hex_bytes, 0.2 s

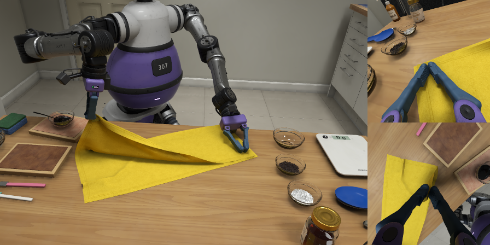R -264 440 748, -19 98 -8, -37 0 93, 2. L 211 588 791, 24 42 -88, -97 1 -26, 0. Camera 1356, 1 53 85, 100 -2 0

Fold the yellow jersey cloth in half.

8237698DA800800800F18800801800800800800FFF
